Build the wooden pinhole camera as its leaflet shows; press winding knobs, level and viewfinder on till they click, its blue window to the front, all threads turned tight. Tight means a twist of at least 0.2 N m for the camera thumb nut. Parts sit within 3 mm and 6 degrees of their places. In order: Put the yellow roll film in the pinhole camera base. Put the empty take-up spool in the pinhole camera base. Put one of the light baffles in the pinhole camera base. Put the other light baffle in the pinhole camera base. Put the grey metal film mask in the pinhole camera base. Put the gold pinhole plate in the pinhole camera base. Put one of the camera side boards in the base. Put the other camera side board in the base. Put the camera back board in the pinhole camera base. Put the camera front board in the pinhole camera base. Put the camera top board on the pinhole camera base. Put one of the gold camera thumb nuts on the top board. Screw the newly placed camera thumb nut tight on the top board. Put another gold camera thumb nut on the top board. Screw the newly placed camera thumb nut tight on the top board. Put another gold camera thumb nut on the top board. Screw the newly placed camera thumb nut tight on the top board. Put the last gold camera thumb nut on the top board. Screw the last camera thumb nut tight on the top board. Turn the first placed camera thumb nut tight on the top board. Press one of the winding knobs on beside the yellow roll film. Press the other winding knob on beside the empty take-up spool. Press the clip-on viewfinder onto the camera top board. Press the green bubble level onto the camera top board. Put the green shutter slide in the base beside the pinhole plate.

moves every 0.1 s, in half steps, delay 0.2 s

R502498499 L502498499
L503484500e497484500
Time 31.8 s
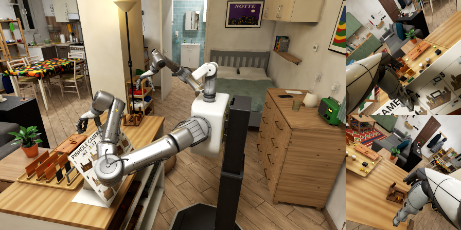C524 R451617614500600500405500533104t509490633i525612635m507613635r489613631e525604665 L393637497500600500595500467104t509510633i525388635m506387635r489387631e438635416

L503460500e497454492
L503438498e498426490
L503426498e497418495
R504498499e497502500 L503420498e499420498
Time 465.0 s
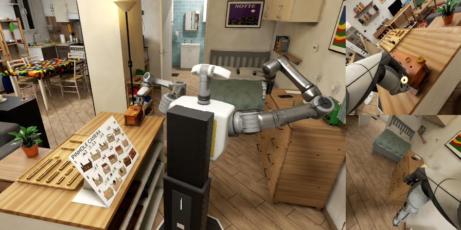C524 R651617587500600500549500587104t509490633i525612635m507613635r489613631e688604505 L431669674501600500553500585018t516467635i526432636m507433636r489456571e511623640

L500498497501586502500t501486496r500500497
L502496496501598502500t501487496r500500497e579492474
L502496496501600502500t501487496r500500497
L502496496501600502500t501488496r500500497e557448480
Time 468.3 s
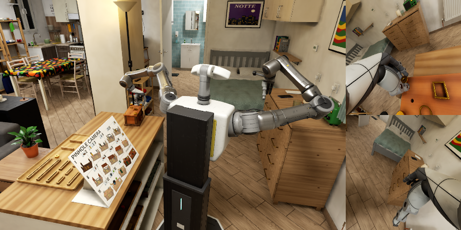C524 R651617587500600500549500587104t509490633i525612635m507613635r489613631e688604505 L430669674501600500409501460019t516466634i527431636m506431636r489453560e476590636

L504496495501396502500t500503500
L504496495500396503500t500501500r500501502
L503496498498396501500r500503506e596484494
L504496499500396500500i500500499r500503507
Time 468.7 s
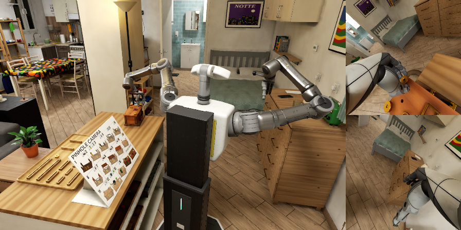C524 R650617587500600500549500587104t509490633i525612635m507613635r489613631e688604505 L430669674501600500452501412026t515470634i526427636m506428636r489453560e486581635

L503496498501396502500t500501500r500502507e609508492
L503496498500398503500m501500500r500501505
L502498499500400503500
L503498500500408503500
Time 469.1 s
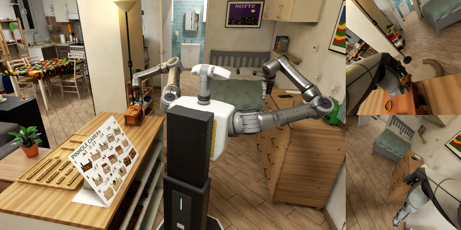C524 R651617587500600500549500587104t509490633i525612635m507613635r489613631e688604505 L431669673502600500523500403027t515470634i526427635m506428636r489456568e505580634

L501498502500418503500r500500501
L501500502500424503500
L498502501497424502500
L501502502497420502500
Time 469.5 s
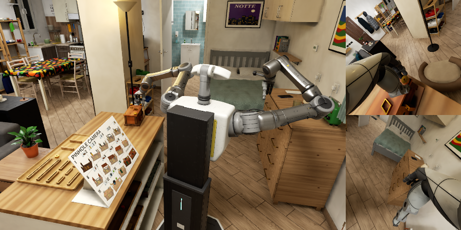C524 R651617587500600500549500587104t509490633i525612635m507613635r489613631e688604505 L431669673502600501578499437027t515471634i526427635m507428636r489457571e524589632

Re500500503 L501502502498412501500e519622503
L501502502498404501500
L498502501497398500500
L497502500497396500500e438550523
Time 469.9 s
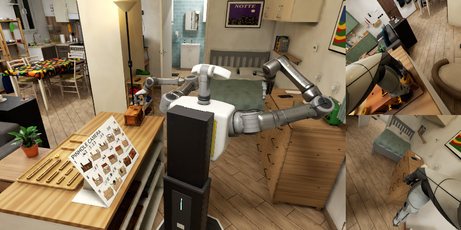C524 R651617587500600500549500587104t509490633i525612635m507613635r489613631e688604505 L431669674501600501599499489027t515471634i526427635m507428636r489457571e533612633

L497500500497396500500
L496500498497396500500e404504530
L496500498497402500500
L496498498499436498500
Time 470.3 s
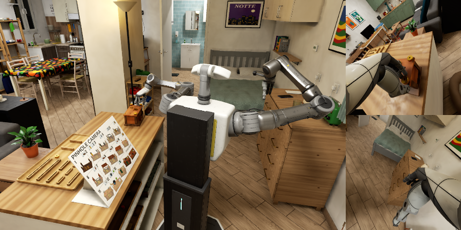C524 R651617587500600500549500587104t509490633i525612635m507613635r489613631e688604504 L432669674500600501582499558028t515471634i526427635m507428636r489457571e523623637

L498496497498474497500
L502498496
hold
hold
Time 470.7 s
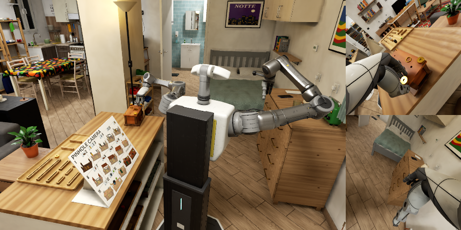C524 R650617587500600500549500587104t509490633i525612635m507613635r489613631e688604504 L431669674499600500546500589028t515471634i526427635m507428636r489457571e509623640

hold
L499498498502502499500t500497500i500503500m500504499
L499498498502504499500t501494500i500506500m500506499
L500498497500508500500t501491500i500509500m500505500
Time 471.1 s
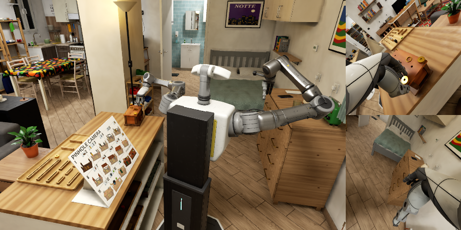C524 R651617587500600500549500587104t509490633i525612635m507613635r489613631e688604505 L431669674500600500547500589028t515471634i526427635m507428636r489457571e509623640

L500498497500514500500t499500500i500499500m499500500
L500498497501526502500t500497499i499499499m499502499r500500499e531502493
L500498497501542502500t500494498i499501499m500503498r500500497
L503498498500566500500t500493498
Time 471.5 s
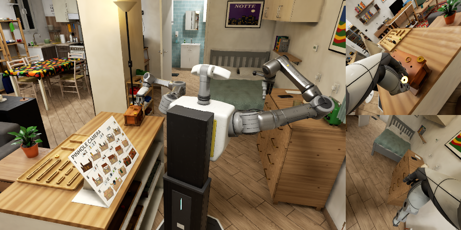C524 R651617587500600500549500587104t509490633i525612635m507613635r489613631e688604505 L431669674501600500551500586019t516467634i526432636m507431636r489457571e511623640

L502498496500586500500t500493497i500503499m500504498r500500497e577500478
L502498496501598502500t500492497r500500497
L502496496501600502500t500492498i499503499r500500497
L500496497501600502500t500492498i499504499m500506499r500500497e554454479
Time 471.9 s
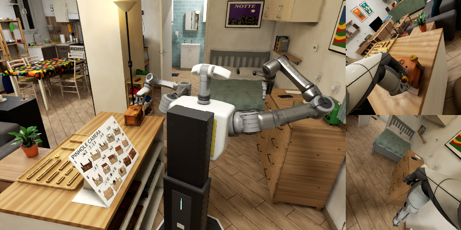C524 R651617587500600500549500587104t509490633i525612635m507613635r489613631e688604505 L431669674501600500582499557018t516465633i525431635m507432635r489457568e522623637

L499496496501598502500t500492498i499505499r500499497
L499496496502592503500t500492498m500506498r500499497e503392491
L499496496501586502500t500492498r500499497
L499496496501578502500t500491498r500499498
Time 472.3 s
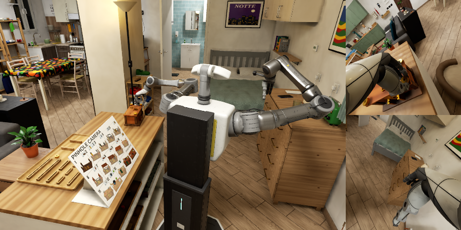C524 R651617587500600500549500587104t509490633i525612635m507613635r489613631e688604505 L431669674501600500599499489017t516465633i525432635m506432635r489456564e533613633

L499496496502576499500t499491498r500499499
L499496496502578499500t499492498r500498499
L499498496502582499500t499492498
L499498496502590499500t499492497
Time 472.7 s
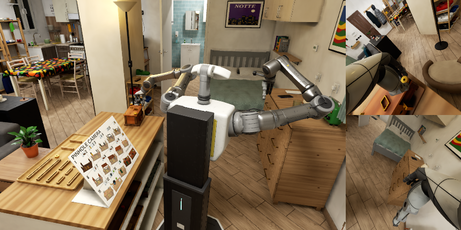C524 R651617587500600500549500587104t509490633i525612635m507613635r489613631e688604504 L431669674500600499578500437017t516465634i525431635m506432635r489455561e524587632

L498496497500598497500t499492498
L498496497502602496500t499493498e391482505
L498496497502602496500t499492498
L498496497502602496500t499492498e400506504
